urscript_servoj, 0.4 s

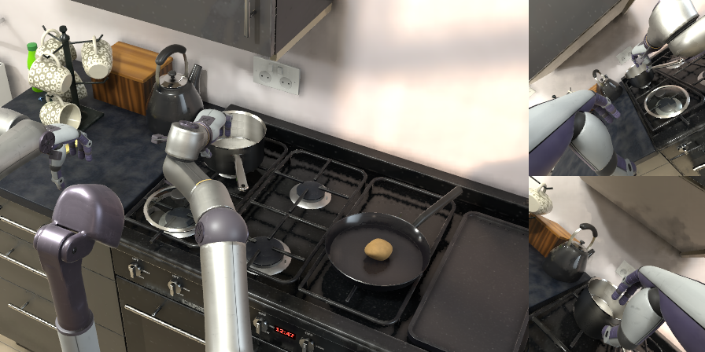R joints -23 53 62 -85 40 83, 788 -69 180, 42 -9 -91, 89 -19 43, 48, tips 17 19 137, 25 84 138, 6 84 137, -15 84 134. L joints -16 14 88 -20 39 1, 568 211 243, 13 -5 -99, -94 32 -14, 79, tips 16 -3 137, 27 -99 138, 5 -99 138, -16 -100 134. Camera -685 -311 1272, 78 6 -63, 9 -100 2
servoj([-0.4043, 0.9331, 1.0848, -1.4913, 0.7060, 1.4438]) # right
rq_move(139) # right
set_thumb([0.017, 0.019, 0.137]) # right
set_index([0.025, 0.084, 0.138]) # right
set_middle([0.006, 0.084, 0.137]) # right
set_ring([-0.015, 0.084, 0.134]) # right
servoj([-0.2867, 0.2488, 1.5420, -0.3530, 0.6727, 0.0252]) # left
rq_move(63) # left
set_thumb([0.016, -0.003, 0.137]) # left
set_index([0.027, -0.099, 0.138]) # left
set_middle([0.005, -0.099, 0.138]) # left
set_ring([-0.016, -0.100, 0.134]) # left

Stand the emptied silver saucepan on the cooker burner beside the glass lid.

servoj([-0.5132, 0.7918, 1.2192, -1.3333, 0.8462, 1.3855]) # right
set_thumb([0.017, 0.019, 0.136]) # right
set_index([0.026, 0.084, 0.138]) # right
servoj([-0.2874, 0.2478, 1.5438, -0.3552, 0.6715, 0.0272]) # left
